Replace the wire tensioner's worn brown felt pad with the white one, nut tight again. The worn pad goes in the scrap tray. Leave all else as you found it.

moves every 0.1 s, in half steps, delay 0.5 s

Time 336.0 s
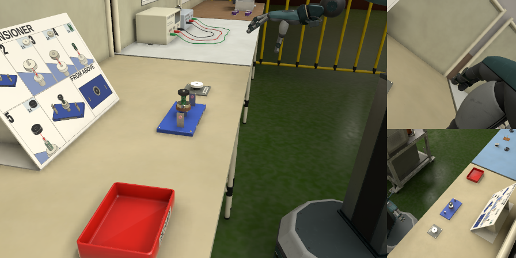C528 R562565542454588516420452536096t515488623i521606624m504606625e582449538

hold
B504500504
B514500513
B528501525
B541501537
R495502497 B551502545
B558503552
R499500497 B562503556
R499500497 B562503554
B558503551
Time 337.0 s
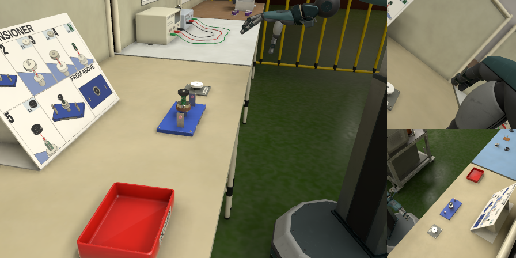C528 R550564532453588512418452530096t515488623i521606624m504606625e570449530

B551502545
B541502536
B528501525
B514500512
R505498504
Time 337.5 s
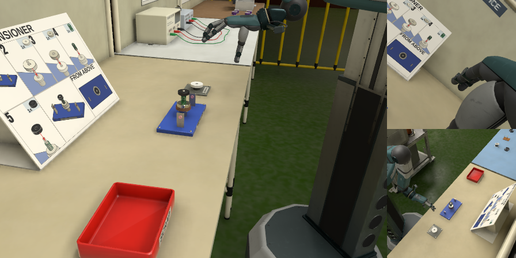C528 R517565499452588503413452513096t515488623i521606624m504606625e538449501

hold
hold
hold
hold
hold
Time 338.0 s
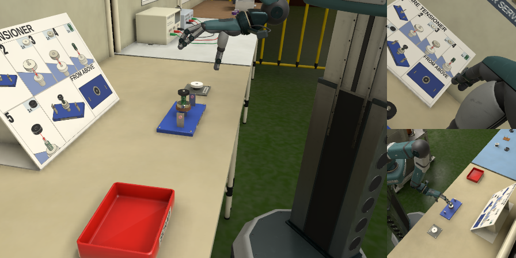C528 R506565484452588499413452507096t515488623i521606624m504606625e526449488

hold
Rm500497500
Ri498500500m500480498
Ri496500500m500453483
Ri495500500m502445459
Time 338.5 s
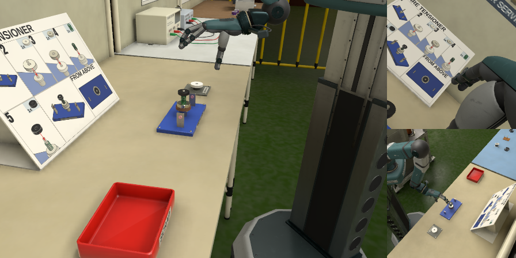C528 R506565484452588499413452507096t515488623i521606624m504606625e526449488

Rm502463455
Ri498500500m502486469
hold
hold
R490510498501498494500t500502501i500498501
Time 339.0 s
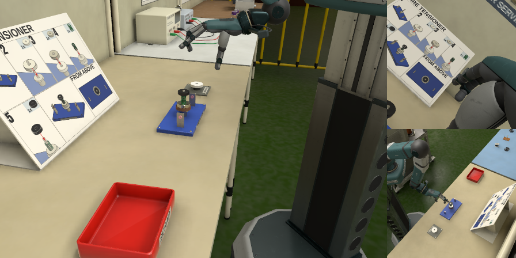C528 R506565484452588499413452506078t515488623i517606624m504557606e526449488

R481520493500498487500t500512501i500489501m500500499
R470530488501496478500i500489501
R463534485502494472500t500512501i500487500
R459532483502494468500t500507499i500487500
R460526482502494468500t500506499i500488500
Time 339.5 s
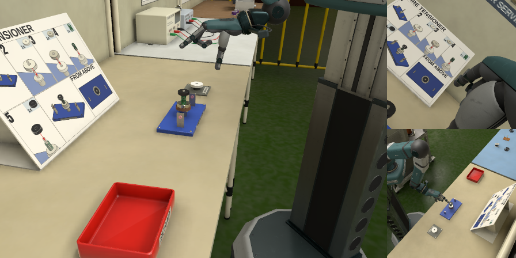C528 R506565484453588499412453506071t515488623i516605624m506543575e526448488

R463516481502494468500t500509499i500494500
R468508483503494470500t500504500i500495500
R476500485503494475500t501520498i501479497m500500498
R483496485501494478500t500504500i499500500m500501500
R487494490501496483500t501514499i501492499m500500499
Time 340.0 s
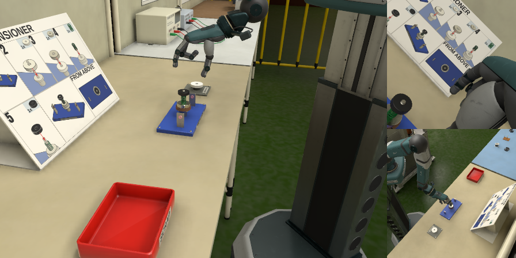C528 R497574480476597499403476501044t515504625i516583625m506543574e530442484

R492496494501498489500t499495500i499510501m500500501
hold
hold
Ri500503500
hold
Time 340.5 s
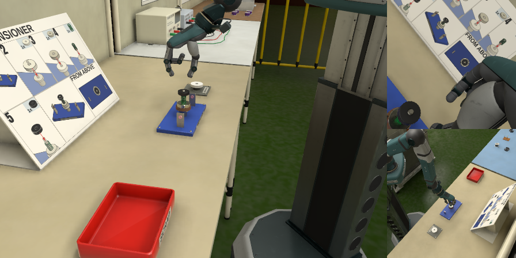C528 R491575476498600500400498496025t516519624i516573625m506544573e534436482

R503502493500498500500t500506500i500495500
R519510463500490500500i500495500
R533518434500482500500i500495500
R524532434500482500500t501504500i501495500
R508542449500488500500t501513498i501486498m500500497
R499542464498492499500t500504500i500495499m500500499
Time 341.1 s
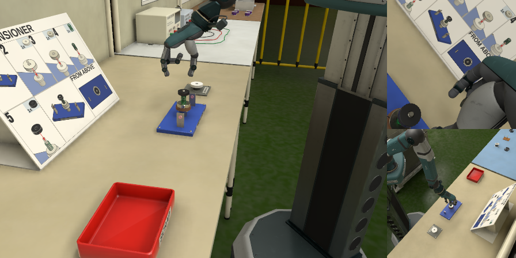C528 R491575475500600500400500495031t515515624i515579625m506544574e534435481

R490534473500494500500t499496501i499504501m500500501
R463520490500500500500i499508501
R443508509500506500500
R475500526500508500500t500498500
R523500537500508500500
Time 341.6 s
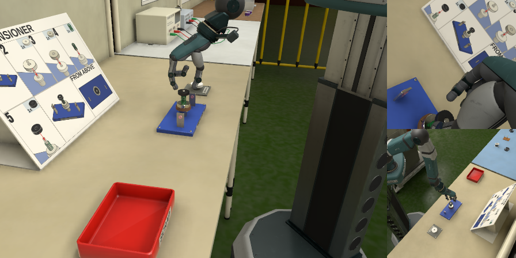C528 R496582463500600500401500483013t516526623i516567624m506544572e530443472

R531500543500508500500
R510500544500510500500
R472500542500510500500t489499500
R453500535500508500500t490504499
R491498538501508503500t494509499
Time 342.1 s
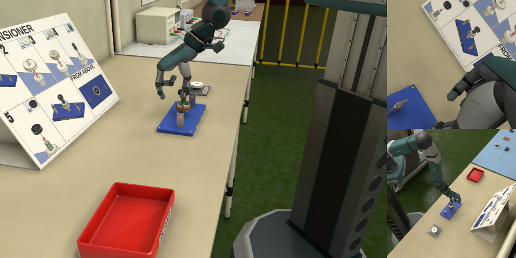C528 R489586464500600500401500485020t519523624i515574625m506544574e528446474

R552498540502508501500t499509499
R588498519t503503500
R584498490500496500500
R529500470500492500500t504499500
R476502462500490500500
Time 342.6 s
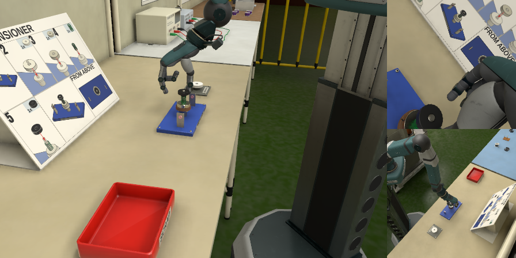C528 R487586474500600500400500494028t511516624i515574625m506544574e528446481

R471502458500490500500
R495500454500488500500i502498500
R531500457500488500500i502496500
R547500465501490498500i502493500
R509500462499490497500i502490500
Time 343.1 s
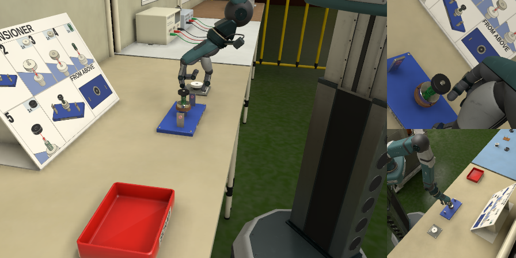C528 R501586474500600500400500493023t515520624i514574625m506544574e528445479

R449500459500492500500i501490499
R413500478500498500500i500499500
R417500508500506500500i499502500
R471498530500510500500
R524498540500508500500
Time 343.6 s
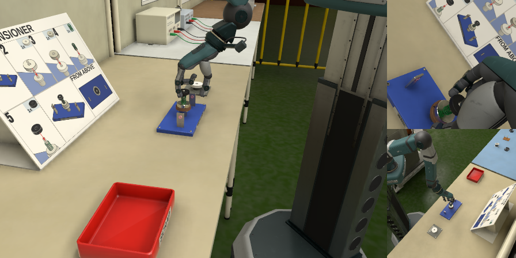C528 R503586464500600500401500483025t515520624i516576626m506544574e529445472

R529498542500508500500
R506500545500510500500t492497501
R470500541500510500500t491500500
R453500535500508500500t491505500
R492498536501508503500t495510499
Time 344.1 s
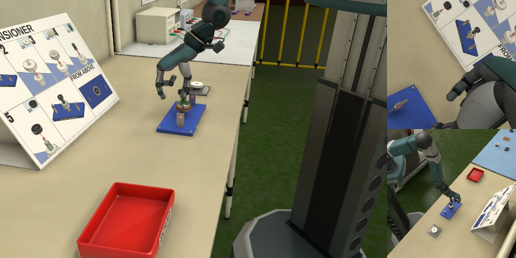C528 R489586464500600500401500485021t520522624i516573625m506544574e529445474

R553500538501508503500t500510499
R588498519t503503500
R583498492500496500500t503500500
R529500471501492498500
R477502463501490498500t501499500
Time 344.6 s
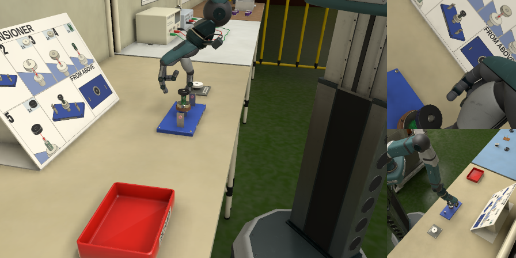C528 R488586475500600500400500495025t512518624i515573625m506544574e528446481

R471500458500490500500
R496500452500488500500
R532500455500488500500
R548500463500490500500i502494499
R507502461499490497500i501490499
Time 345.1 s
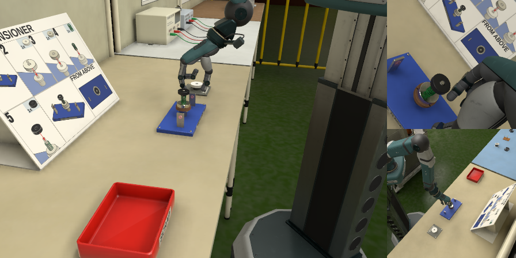C528 R501586474500600500400500493023t514520624i514573625m506544574e528445479

R449500459501492498500i500491499
R414500480500498500500i500499500
R417500508500506500500
R469498530500510500500i500502500
R522498539500510500500
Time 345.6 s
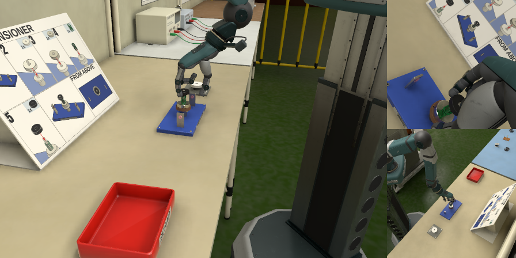C528 R503586464500600500401500483024t515520624i516576625m506544574e529445472

R531498543500510500500
R510500546500510500500t492496500
R470500541501508503500t490499500
R452500533502508501500t491504500
R492500536500508500500t495510499
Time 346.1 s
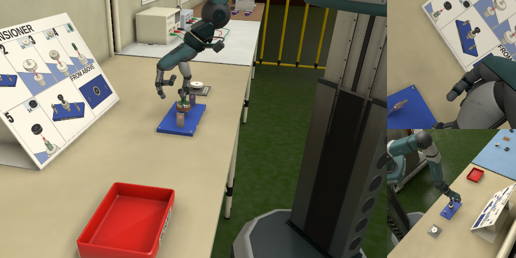C528 R489586464500600500401500485020t520523624i516573625m506544574e529445474

R547500541500510500500t500510499
R550498530t503503500
R522498515t504500500
R503502503500500500500
hold
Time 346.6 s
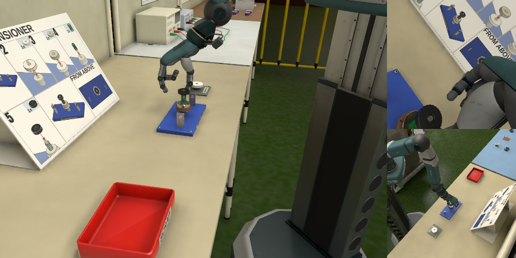C528 R486586474500600500400500494028t511516625i516574625m506544574e528445481

hold
Rt500499500
hold
R519500493500498500500
R557498482500494500500
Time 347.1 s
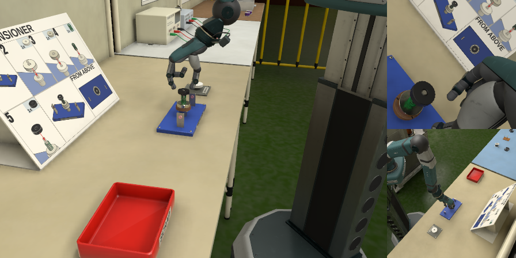C528 R494586479500600500400500498023t515521624i516574625m506544574e528445483

R550498472500492500500
R499500464500492500500
R470502460500490500500
R479502455500488500500
R513500453501488498500i501498501
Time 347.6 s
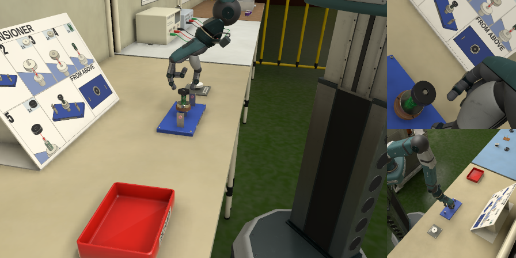C528 R499585477500600500400500496023t515520624i516574625m506544574e528444482

R547500460501490498500i501496500
R534500465500490500500i501492500
R479502459500490500500i501489499
R427500467
R409500493498504499500i500501500
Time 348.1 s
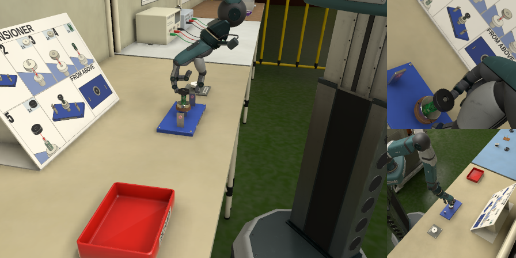C528 R498586469500600500401500488026t515520624i514578625m506544574e529444475

R440498521498510499500
R501498536500508500500
R530498540500508500500
R522500543500510500500
R488500545500510500500t492499500
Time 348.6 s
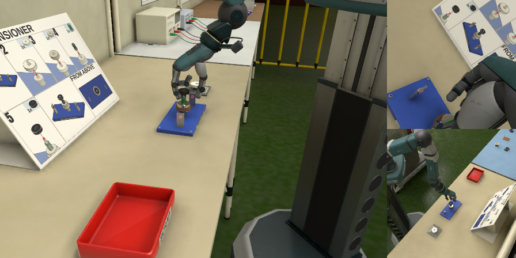C528 R493586460500600500402500481023t515519624i516572625m506544574e529445471

R454500538502508501500t491503500
R468498536501508503500t492508500
R524498540501510503500t498512500
R574500530t501506500
R592498505500500500500t503501500
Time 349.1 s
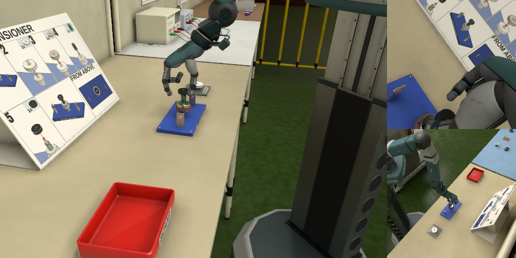C528 R492585469501600500400501490028t520515625i515574625m506544574e528445478

R560500479501494498500t503499500
R499502464501490498500
R470502460500490500500
R479500455500488500500
R513500453501488498500
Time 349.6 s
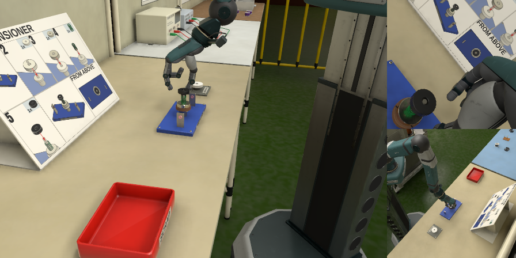C528 R497585477500600500400500497022t512521625i515574625m506544574e528444482

R547500460500488500500i502495500
R533500462500490500500i502492500
R477500459498490499500i501489499
R427500467i500496499
R408502495500504500500i499501500
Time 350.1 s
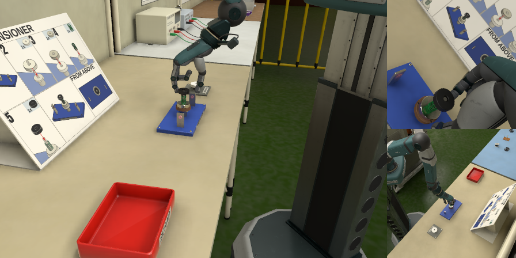C528 R498585469500600500401500488025t515520625i514579626m506544574e529444475

R439500523500508500500
R501496536500508500500
R531496538500508500500
R522500543500510500500
R488500545500510500500t491497500
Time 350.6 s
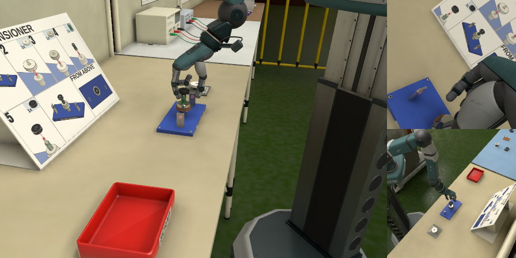C528 R490586460500600500402500482022t515520625i516572625m506544574e529445471

R454500538500508500500t490502499
R469498534499508502500t491508499
R525498540501510503500t497512499
R574500530t501506500
R591500504500498500500t504501500
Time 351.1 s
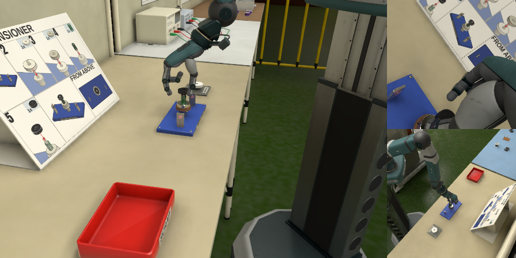C528 R492585469501600500400501490028t521515625i515573626m506544574e529445478

R558500480500494500500
R498500466501492498500
R470502460501490498500
R481500456500488500500
R515500454500488500500
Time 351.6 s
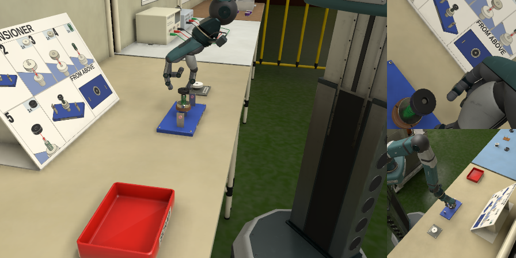C528 R497585477500600500400500497022t512521624i515574626m506544574e529444482

R545500459500488500500
R533500462500490500500i502492499
R477500459498490499500i500490499
R444500483499498497500i500498500
R457496535501512498500
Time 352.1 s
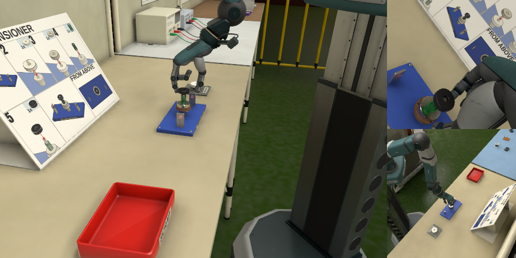C528 R498585469500600500401500488026t515520624i514579626m506544574e529444475

R484494559500516500500i499502500
R498496537
hold
hold
hold
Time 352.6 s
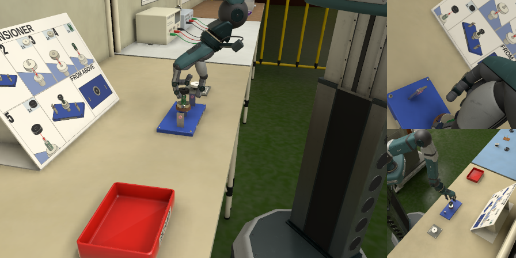C528 R496585462501600500401501483022t515520624i516572625m506544574e530444474

hold
hold
R499498502
hold
hold
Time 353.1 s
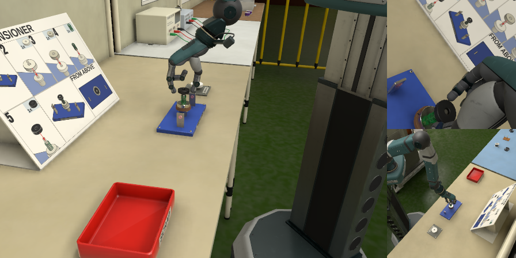C528 R495584468500600500401500489023t515520624i515574625m506544574e529443476

hold
hold
Rt500505500i500495500
hold
Ri500495500
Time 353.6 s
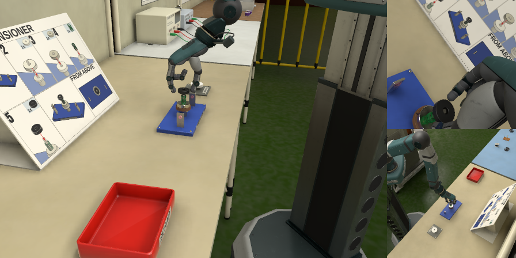C528 R495584469500600500401500489023t515520624i515574625m506544574e529443477

Rt500504500i500495500
Rt500499500i500495500
R500496500t500501500i500498500
R500484500t501506499i501495499m500500499
R497474501t501512497i501491497m500500497
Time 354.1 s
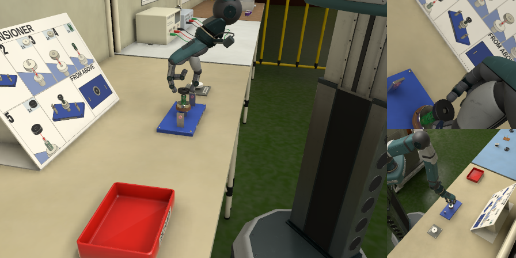C528 R495584469500600500401500489017t515524624i515570625m506544574e529443477

R479468503500502500500t501512497i501490497
R455470508500504500500t501513497i502489497m500500497
R424484511500504500500i502488497m500500497
R403500515500506500500m500500497
R405526516m500500497
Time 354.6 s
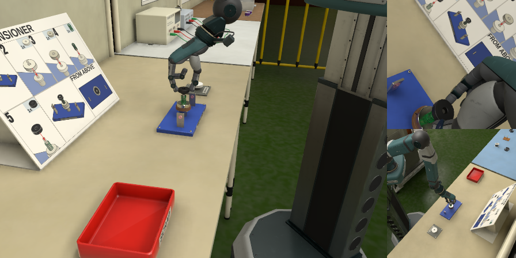C528 R495582469500600500401500489015t515525624i515567626m506544574e531440477

R418552515500504500500
R445576510m500500497
R469590505
R488584503m500500497
R499568502
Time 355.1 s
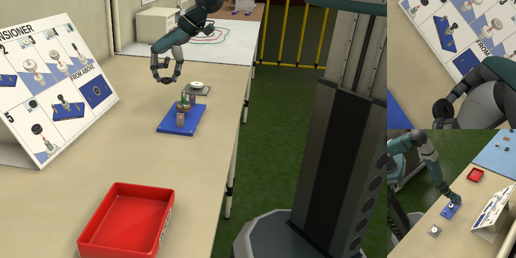C528 R477578471501600500400501493014t515526624i515567625m507544569e530442480

R504548500
R503530499m500501499
R503518499i500496499
R504514500500500500500m500501499
R506514501
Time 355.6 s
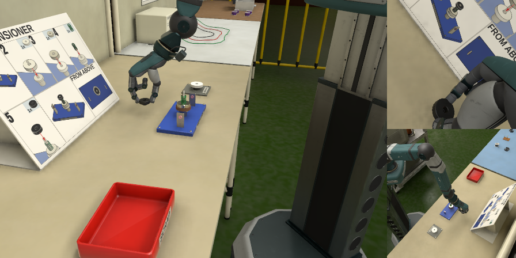C528 R467600473501600500400501494014t515526624i515567625m507544564e522463480

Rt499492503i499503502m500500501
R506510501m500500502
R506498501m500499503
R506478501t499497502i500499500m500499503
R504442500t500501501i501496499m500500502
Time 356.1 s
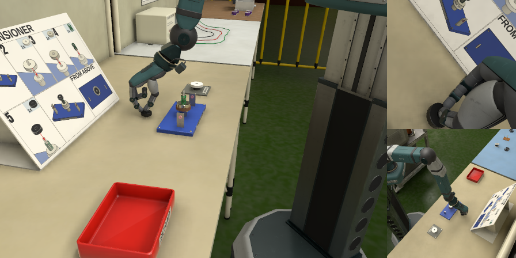C528 R466602473499600500400499494000t516541620i516556622m507545563e521466480

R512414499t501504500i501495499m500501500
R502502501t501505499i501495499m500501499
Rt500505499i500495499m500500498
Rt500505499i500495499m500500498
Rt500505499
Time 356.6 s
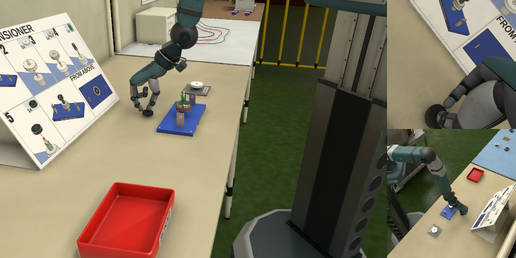C528 R467599473500600500400500494000t515536623i516557624m507544566e523460480

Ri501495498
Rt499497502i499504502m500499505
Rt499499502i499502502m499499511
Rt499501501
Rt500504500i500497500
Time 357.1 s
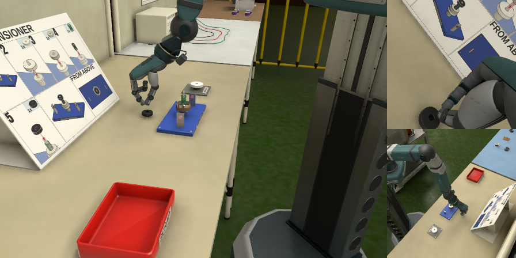C528 R467597473500600500400500494000t516541622i517552623m507544564e522460480

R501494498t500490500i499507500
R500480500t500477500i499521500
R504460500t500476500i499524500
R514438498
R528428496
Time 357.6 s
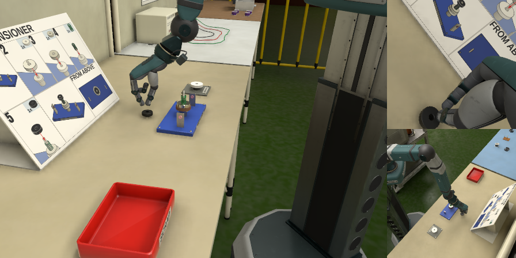C528 R467597473500600500400500494000t515540624i516555625m506543574e522460480

R551444490500498500500t500497500
R569466488500496500500
R581486487500496500500
R581498487500496500500
R569504488501496498500
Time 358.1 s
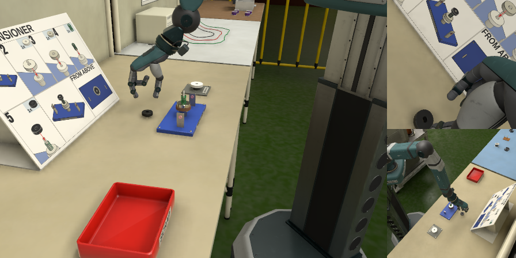C528 R469586473500600500400500494029t515516624i515578625m506544575e527448480

R555504490501496498500
R539502492
R525502494
hold
hold
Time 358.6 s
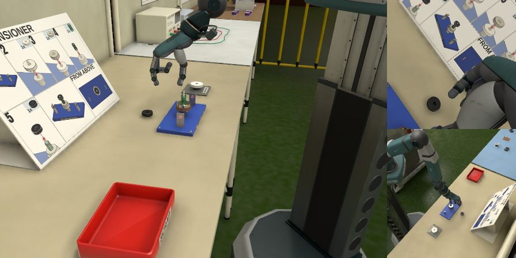C528 R488580470499600500400499491032t515514624i515579625m506544575e531440478

R500500500500500500500
hold
hold
hold
hold
